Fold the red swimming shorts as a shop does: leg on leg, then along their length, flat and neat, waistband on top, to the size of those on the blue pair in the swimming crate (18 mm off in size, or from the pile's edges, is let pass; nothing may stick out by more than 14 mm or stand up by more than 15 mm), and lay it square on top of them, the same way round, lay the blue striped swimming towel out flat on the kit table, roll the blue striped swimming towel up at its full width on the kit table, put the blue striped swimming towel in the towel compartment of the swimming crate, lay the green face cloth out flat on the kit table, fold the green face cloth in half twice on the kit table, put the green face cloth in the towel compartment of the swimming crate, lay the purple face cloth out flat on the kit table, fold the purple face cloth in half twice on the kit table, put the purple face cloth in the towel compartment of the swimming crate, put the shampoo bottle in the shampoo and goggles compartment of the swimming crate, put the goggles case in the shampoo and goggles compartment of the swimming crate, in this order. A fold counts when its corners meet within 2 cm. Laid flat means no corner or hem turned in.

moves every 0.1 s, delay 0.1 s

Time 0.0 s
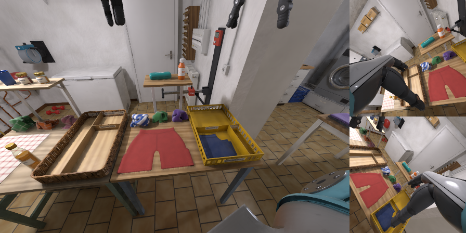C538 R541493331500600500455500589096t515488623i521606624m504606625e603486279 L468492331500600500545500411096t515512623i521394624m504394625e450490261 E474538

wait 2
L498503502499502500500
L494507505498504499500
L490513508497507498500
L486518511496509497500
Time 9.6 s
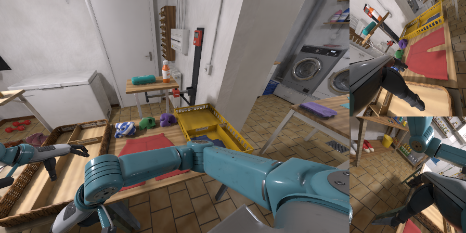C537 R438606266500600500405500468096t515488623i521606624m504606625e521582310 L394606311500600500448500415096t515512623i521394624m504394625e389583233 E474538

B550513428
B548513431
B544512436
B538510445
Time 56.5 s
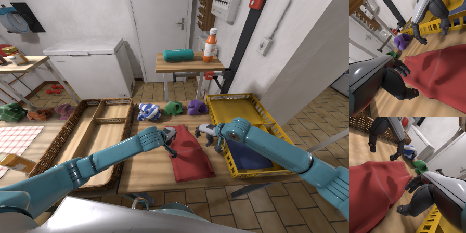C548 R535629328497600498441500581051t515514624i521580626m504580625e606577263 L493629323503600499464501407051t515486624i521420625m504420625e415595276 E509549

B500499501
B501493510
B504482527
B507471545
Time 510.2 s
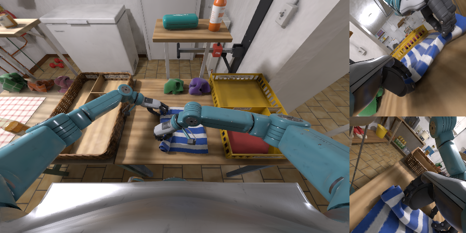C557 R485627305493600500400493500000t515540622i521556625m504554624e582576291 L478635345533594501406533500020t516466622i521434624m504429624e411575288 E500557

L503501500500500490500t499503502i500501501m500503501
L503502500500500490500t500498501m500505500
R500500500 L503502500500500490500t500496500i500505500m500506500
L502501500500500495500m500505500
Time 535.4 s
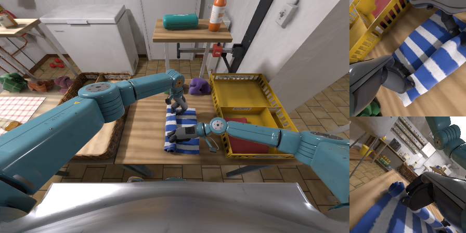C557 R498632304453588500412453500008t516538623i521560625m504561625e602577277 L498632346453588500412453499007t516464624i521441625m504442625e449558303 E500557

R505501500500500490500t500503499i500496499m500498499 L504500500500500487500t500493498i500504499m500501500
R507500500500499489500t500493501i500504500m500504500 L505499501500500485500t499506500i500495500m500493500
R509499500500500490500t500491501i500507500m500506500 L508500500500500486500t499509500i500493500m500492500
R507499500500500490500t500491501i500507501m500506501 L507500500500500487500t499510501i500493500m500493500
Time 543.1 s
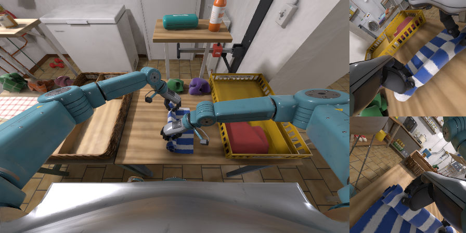C557 R493624304486599500401486500006t515539622i521559625m505560625e592558297 L493624346486599500401486499007t516463623i521441625m504441624e424560302 E500557

R487501500500500511500e498505499 L487500500500500511500t501484494
R489502499500500510500 L489502500500500510500m500504499
R492503499500500510500i500490497 L492503500500500510500
R497504499500500509500 L497503500500500509500
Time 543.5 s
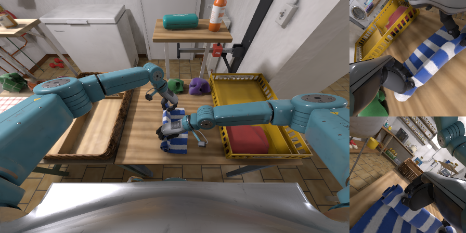C557 R487623304469595500405469500006t515539622i521559625m504559625e592561296 L487623346469595500405469499007t516464624i520442625m504442624e426555304 E500557

R502504501500500507500 L502504501500500507500
R506505501500500505500t502512496i499490496 L506505500500500505500
R509506500500500504500 L510505500500500505500
R512507499501500504500m500494498 L511506500500500504500
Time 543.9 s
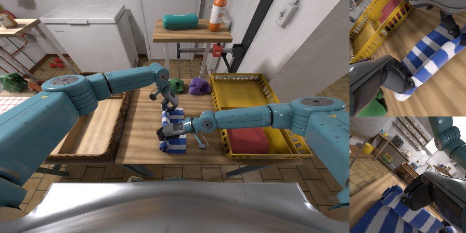C557 R487625304459591499409459500005t515539622i521559625m504559625e593563294 L487625346459591500409459499007t516464624i520442625m504442624e431554305 E500557

R513507500501500504500 L512507500500500503500
R512507500500500503500 L512508500500500503500
R511508500500500502500t502512496 L512507500
R511508500500500502500 L511507499500500502500
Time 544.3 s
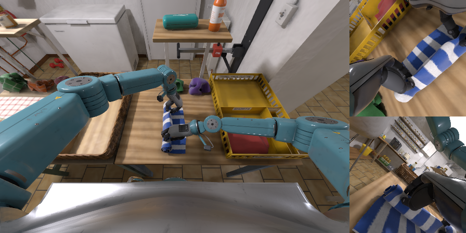C557 R492628304454589500411454500005t515539622i521559625m504559625e599572285 L492628346454589500411454499007t516464624i520442625m504442624e440555305 E500557

R510508499i500489496 L510508500
R508508499 L508508500m500504498
R508508500 L507507500
R506507499 L505506500
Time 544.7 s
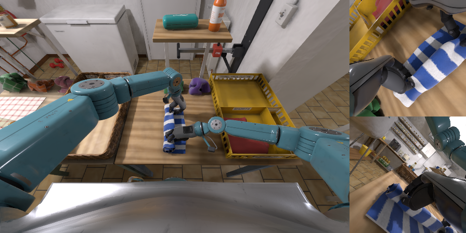C557 R496631304453588500412453500005t515539622i521559625m504559625e601576279 L496631346453588499412453499007t515464624i520442625m504442624e446556304 E500557

R503505499
hold
L500501501
hold
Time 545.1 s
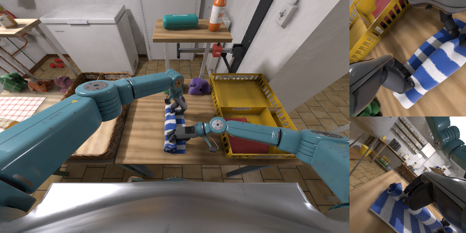C557 R497632304452588500412452500005t515539623i521558625m504559625e602576278 L497632346453588500412453499007t515464624i520442625m504442624e448557304 E500557

L500501500
R502503498499500497500t501511497i499491497 L501501500500500497500t501485495i500509497m501503499
R505502498499500494500t501504499i499496499m500498499e503486512 L504500501500500492500t501493498i500504499m501500500
R509502499500499493500t500493501i500504500m500504500e504482513 L507499501500500490500t500504500i501496500m500494501
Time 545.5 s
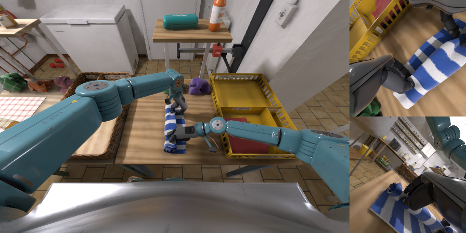C557 R498632304453588500412453500006t515538623i521558625m504559625e602576278 L498632346454589500411454499007t515464624i520442625m504442624e448557304 E500557

R510502499500499494500t500488501i500508500m500508500e505484509 L508499501500500491500t500510501i500491501m500491501
R508501499499500493500t500489501i500509500m500508500e502482512 L508499500500501491500t499510500i500492500m500491500
R504500499499500491500t500491500i500508500m500506500e497474522 L505499500500500489500t499508500i500494500m500495500
R501499500500500488500t500497500i500505500m500504500e491467529 L501499500500500488500t499505500i500498500m500499500
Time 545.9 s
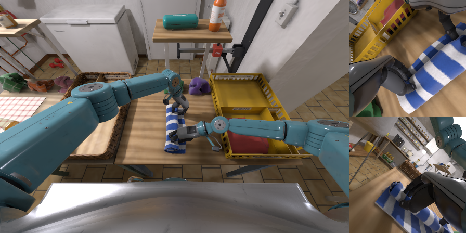C557 R502632304462592500408462500024t515528624i521566625m504567625e603569283 L501632346466594500406466500024t515472624i521434626m504433625e444559304 E500557

R501499500500500487500t500501500m500502500e488468527 L500499500500500488500t500503500i500501500
R499495499499499488500t500501500i500504500m500502500 L501499500500500490500i500501500
R495490500499500490500
R491487500500500491500t500497500i501504501m500503500e489490512 Lt499500500
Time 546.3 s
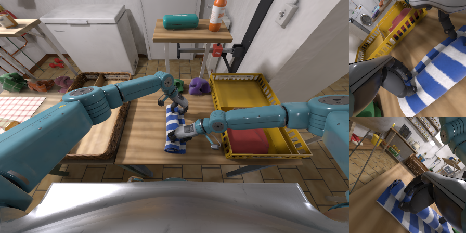C557 R503631304477597500403477499030t515525624i521570625m504571625e599557293 L503631346482598500402482499029t515477624i521432625m504432625e437562303 E500557

R490484500500500492500 Lt500499500
R489488500500500491500t500494500i500503500m500504500 Lt500498500
R487496500500500489500i500501500m500502500
R485502501500500488500t500494500i500503500m500504500 Lt500498501
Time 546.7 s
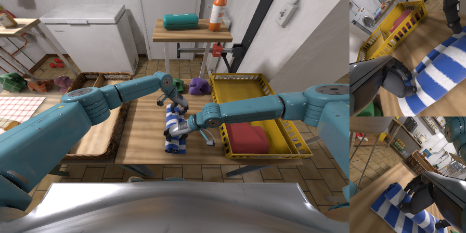C557 R499625303490600500400490499037t515522624i522575626m504574625e594553298 L503631346483599500401483499029t515476624i521432625m504432625e437562302 E500557

R483504501500500488500t500494500i500504500m500504500 Lt500498501
R483505500500500488500i500504500m500504500
R483505499500500489500t500493500i500506500m500506500 Lt500498500
R486507500500500490500t500496500i500504500m500504500
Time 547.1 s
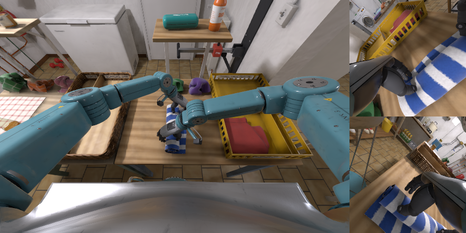C557 R493627304508600500400508499048t515515624i521579626m504579625e581553303 L503631346483599500401483499027t515474625i521432625m504432625e437562302 E500557

R491510500500500490500t500495500i500505500m500505500 Lt500499499
R495513500500500489500 L498498500500500498500t500502499i500498500m500498500
R496515500500500489500t501497500i500503500m500503500 L494491500500500495500
R497512500500500492500t501498500 L491486499500500493500t500505500i500497500m500497500
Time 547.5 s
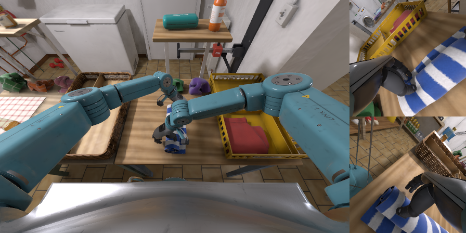C557 R489631303523597500403523499060t515509624i522584626m504584625e569553306 L502631346484599500401484499026t515473624i521432625m504432625e436562302 E500557

R499506500500500496500t501498500 L489485499500500492500t500505500
L489490500500500491500t500506500i500495500m500495500
L487497500500500489500
Ri499501500 L485503500499500488500t500504500i500495500m500495500
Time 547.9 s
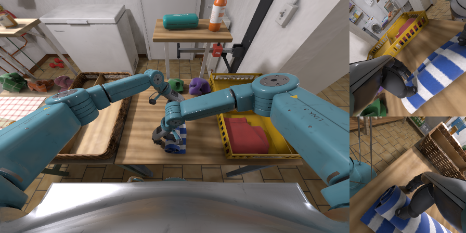C557 R489633304531595500405531500064t515507624i522586626m504586625e564553306 L499625346495600501400495499035t515479624i521428625m504428625e426563301 E500557

L484505500500500488500t500505500i500495500m500495500e481510489
L484506500500500489500i500496500m500496500e483509489
Rt500501500 L483505501500500491500t500508500i500493500m500493500
R500501500 L486508500499500491500t500504500i500496500m500496500
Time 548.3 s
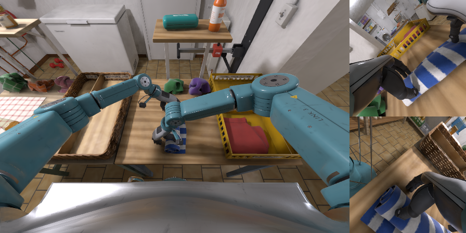C557 R489634304531595500405531500065t515506624i521586626m504586625e564554306 L492627346514599501401514499048t515485624i521422625m504421626e416568295 E500557

L492511500500500490500t500505500i500495500m500495500
Rt500502500 L495514500500500490500
L496514500500500490500t500504500i500496500m500496500
Rt500502500i501501499 L497511500500500492500
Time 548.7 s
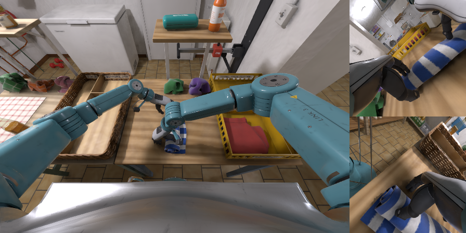C557 R489634304531595500405531500065t515506624i521586626m504586625e564554306 L489631346526597500403526499058t515490624i521416625m504416626e416573292 E500557

Rt499502501 L499506500
hold
hold
Ri500499500
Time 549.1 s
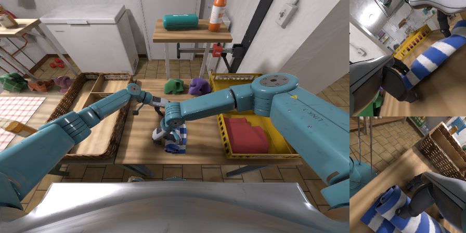C557 R489634304531595500405531500064t515507625i522587625m504586625e564554306 L489634346533594500406533499064t515492624i521413625m504414625e417576290 E500557

R502501500500500499500t500503500i500493501m500495500 L502502500500500499500t500494500i500505500m500505500
R506501500500500497500t500502500 L505502500500500496500
R508502501500500494500t500507499i500489500m500490500 L507502500500500493500t500489500i500510500m500510500
R508502501500500492500t500510499i500495500m500495500 L507502500500500492500t500495500i500510500m500505500
R508500500500500496500t500510500i500495500m500495500 L507501500t500496500i500505500m500505500
